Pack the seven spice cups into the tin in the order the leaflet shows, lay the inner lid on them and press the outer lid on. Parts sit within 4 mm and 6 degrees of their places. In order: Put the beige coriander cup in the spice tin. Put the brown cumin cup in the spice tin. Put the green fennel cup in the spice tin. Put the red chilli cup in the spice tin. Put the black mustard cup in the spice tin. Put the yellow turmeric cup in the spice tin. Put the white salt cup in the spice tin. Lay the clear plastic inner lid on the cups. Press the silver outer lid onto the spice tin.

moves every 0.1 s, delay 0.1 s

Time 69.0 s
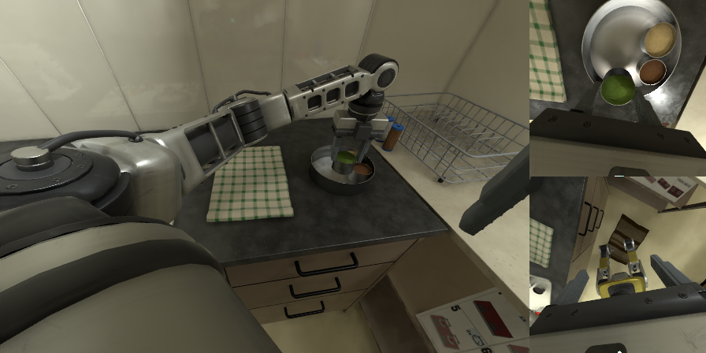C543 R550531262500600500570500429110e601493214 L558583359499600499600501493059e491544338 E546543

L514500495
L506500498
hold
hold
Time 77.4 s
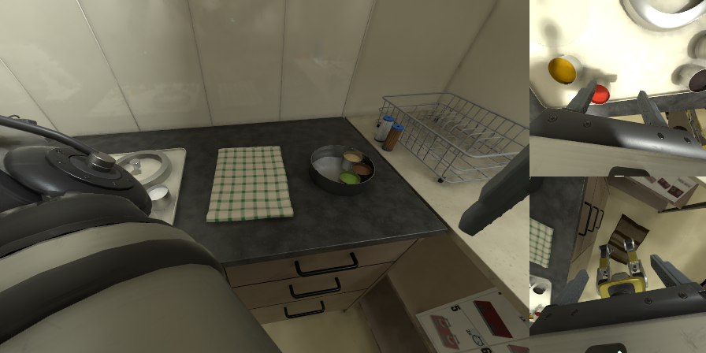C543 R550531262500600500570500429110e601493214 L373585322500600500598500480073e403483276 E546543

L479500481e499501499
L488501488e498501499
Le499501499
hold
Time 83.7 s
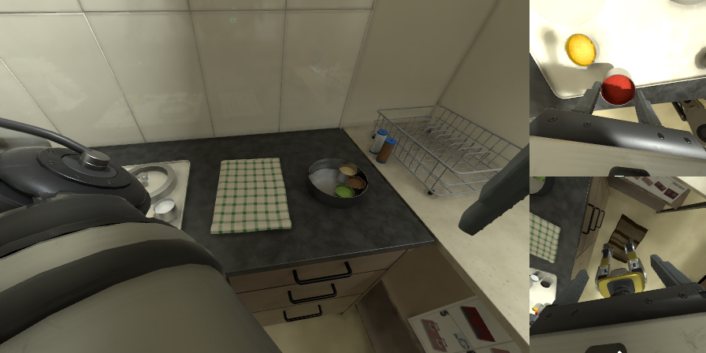C543 R550531262500600500570500429110e602493214 L363598312500600500598500478058e398491277 E546543

L500500500500500500497e492512479
L500500500500499500497e493513480
L501496501500500500497
L503490503
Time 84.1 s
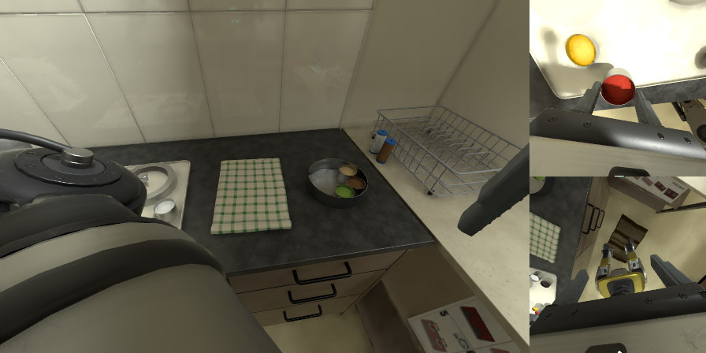C543 R550532262500600500570500429110e602493215 L363599312500600500598500479058e395496269 E546543

L509488510500502500500e505490507
L516491518500504500500e505490513
L524495526500507500500e504493518
L529498533500509500500e504495522
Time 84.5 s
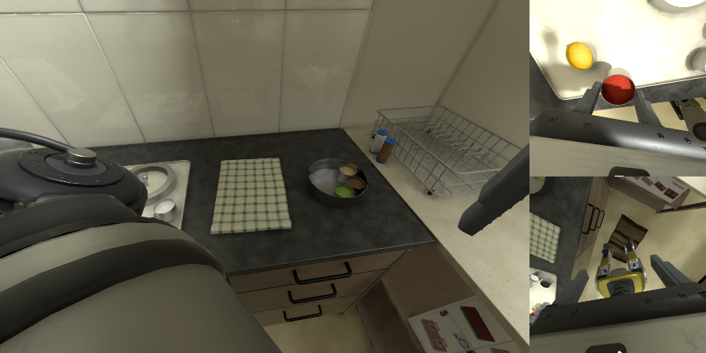C543 R550531262500600500570500429110e602493215 L368594318500600500597500474058e397492272 E546543

L532500535500509499497e504497525
L533501534500508499497
L534501534501507500500
L535501533501507500500
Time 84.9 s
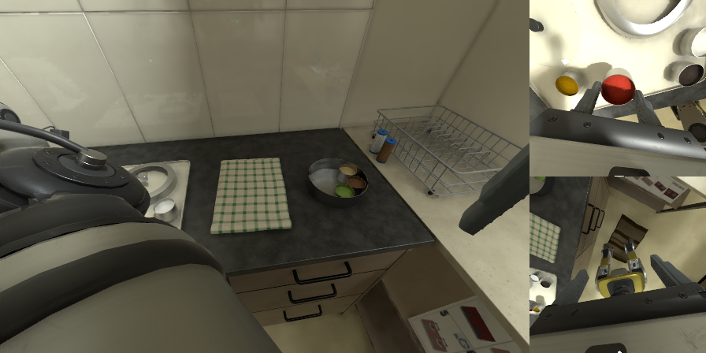C543 R550531262500600500570500429110e602493215 L382594333500600499593500462058e399491283 E546543

L536501531500507500500
L536501530500507500500
L537501529500507500500
L538500527500507499500
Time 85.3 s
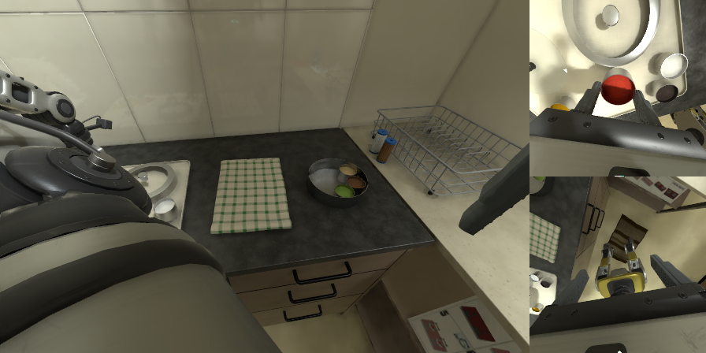C543 R550531262500600500570500429110e602493215 L395595345500600500589500454058e401491291 E546543

L539500526500506499500
L540500526500506500500
L541501525500507500500e509507525
L541501523501507500500
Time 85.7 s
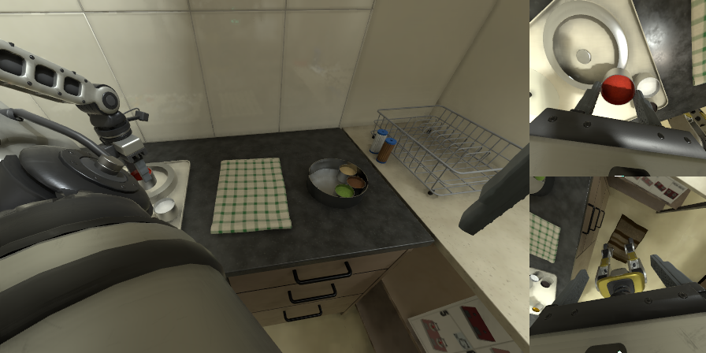C543 R550531262500600500570500429110e602493215 L412595356500600499584500445058e403494301 E546543

L542501521501506500497
L544500519500506499497
L544500517500506499497
L545500516500506500497
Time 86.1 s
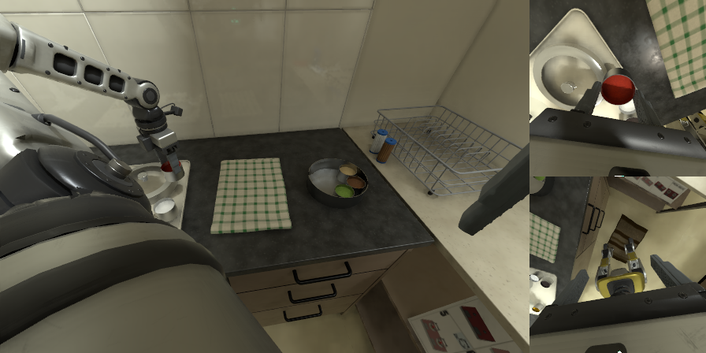C543 R550531262500600500570500429110e602493215 L430595366500600500578500437058e407499311 E546543

L546501514500506500497
L546501512501506500497
L546502510501506500497
L546501509500506500497
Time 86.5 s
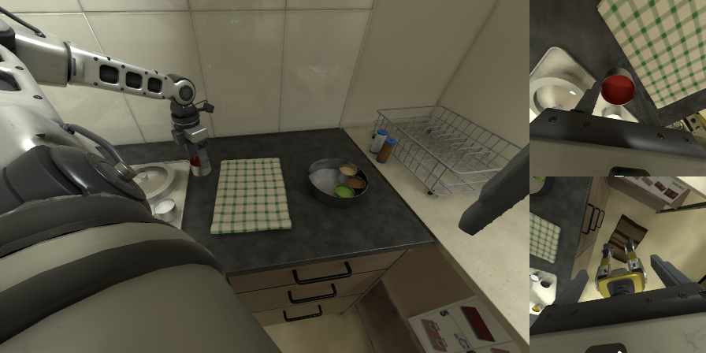C543 R550531262500600500570500429110e602493214 L450596372500600500572500431058e409510320 E546543

L547501507500506499497
L547501506500506499497
L548501504500506500497
L548501501500506500497e536549516
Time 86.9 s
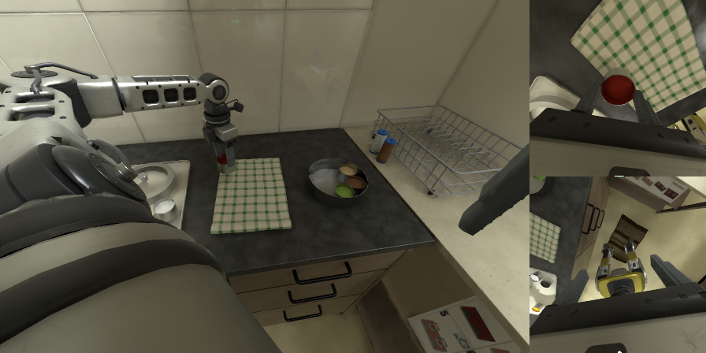C543 R550531262500600500570500429110e602493215 L472596375500600499565499424058e419541330 E546543

L548501499501506500497e538532515
L548500498501506500497e540524514
L548500496500505500497
L548501494500505500497
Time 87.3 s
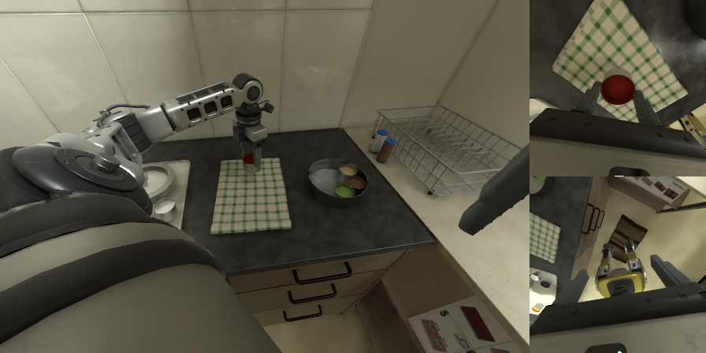C543 R550531262500600500570500429110e602493215 L490596375500600500559500419058e431551335 E546543

L547501493500505500500
L547500492500505500500
L547500490500505499500
L547500489500505499500
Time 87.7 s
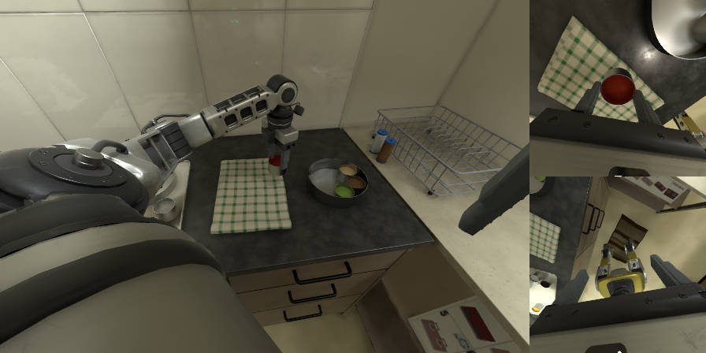C543 R550531262500600500570500429110e602493215 L513597372500600499552500415058e454558339 E546543

L546500488500505500500
L546500487501505500500
L544500487501505499500
L540500487500504499500
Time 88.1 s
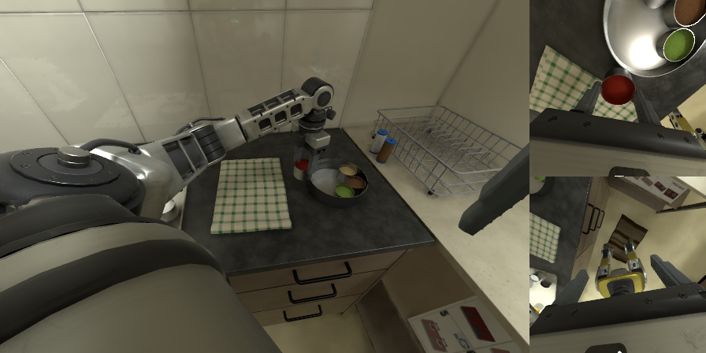C543 R550531262500600500570500429110e601493215 L531597368499600500546500411058e467559339 E546543

L532500489500503500497
L525500491500502500500
L516500495500502500497
L506500498500501499497
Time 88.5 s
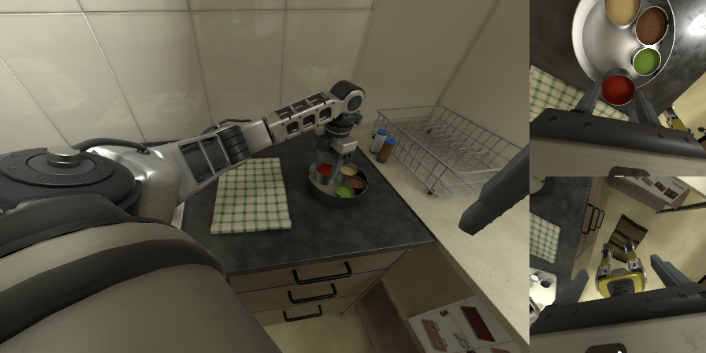C543 R550531262500600500570500429110e601493215 L546597363500600500542500409058e482558337 E546543

L501500500500500499497
L499500500500500500497
L500500500500500500497
L500500500500500500497
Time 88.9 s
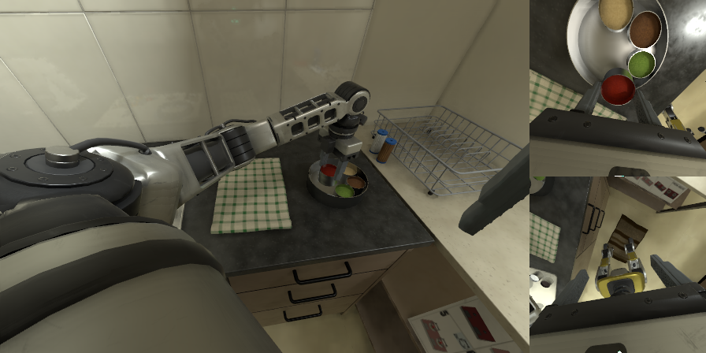C543 R550531262500600500570500429110e602493215 L547597362500600500541500409058e482558337 E546543

L500500500500500500497
L500500500500500500497
L500499500500500500497
L500499500500500500497
L500499500500500500497
L500500500500500500497
L500500500500500500497
L500500499500500500497
L500500499500500500497
L499501500
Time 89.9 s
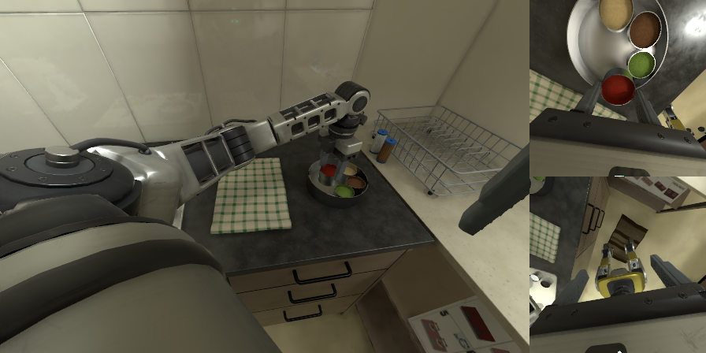C543 R550531262500600500570500429110e602493215 L547597362500600500541500409058e482558337 E546543

L499503500
L498506499500500500497
L498509498500500500497
L498511499500500500497
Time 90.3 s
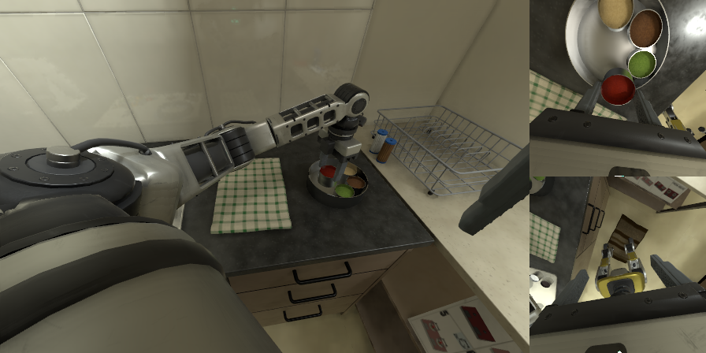C543 R550531262500600500570500429110e602493215 L547598362500600500541500409058e481559336 E546543

L499512500500500500497
L499513500500500500497
L500513500500500500497
L500514500500500500497
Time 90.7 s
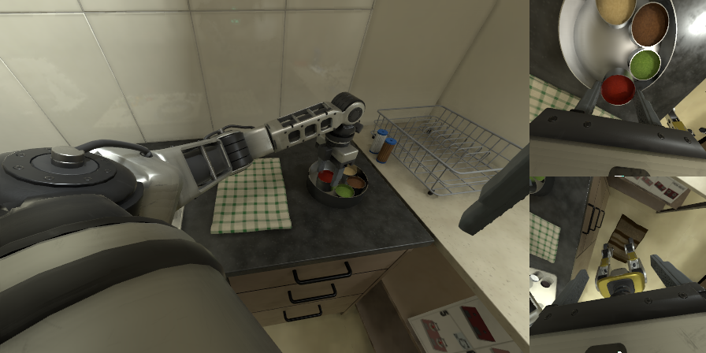C543 R550531262500600500570500429110e602493215 L546604362500600500541500409058e480561335 E546543

L500514500
L500513499500500500497
L500511499500500500497
L500510500
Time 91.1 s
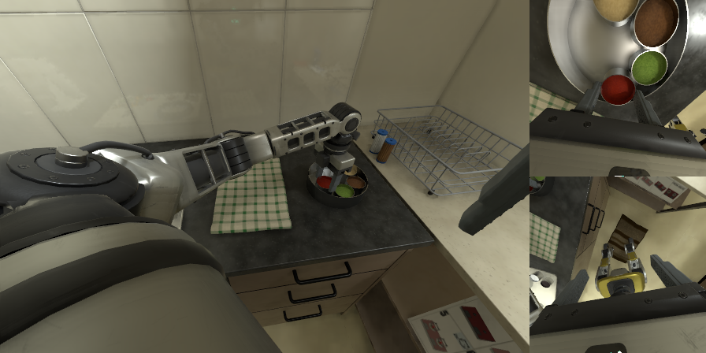C543 R550531262500600500570500429110e602493215 L546610362500600500541500409058e480563335 E546543

L500507500
L500504500501500500497
hold
L500501500500500500500
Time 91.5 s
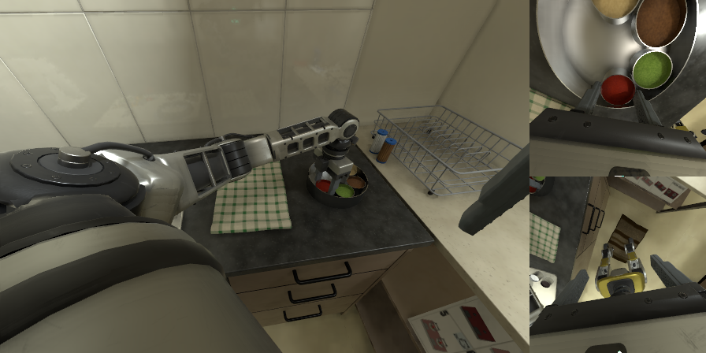C543 R550531262500600500570500429110e602493215 L546613362500600500541500409058e480564334 E546543

L500500500
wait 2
L500500500500500500497
L500500500500500500497
L500500500500500500497
L500500500500500500497
L500500501500500500497
L501500501500500500497
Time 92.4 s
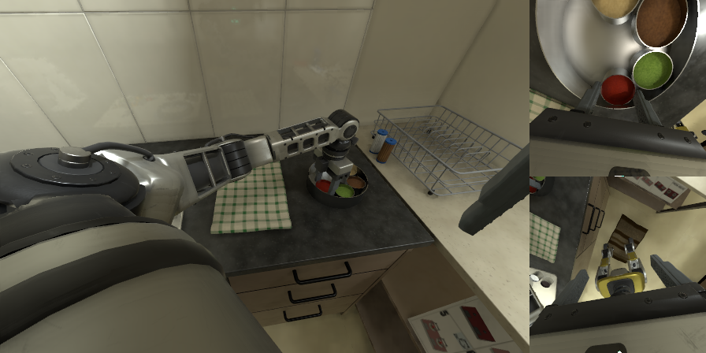C543 R550531262500600500570500429110e602493215 L546613362500600500541500409058e480564334 E546543

L501500502500500500497
L501500501
L500500500500500500497
L500500500
L500500500500500500497
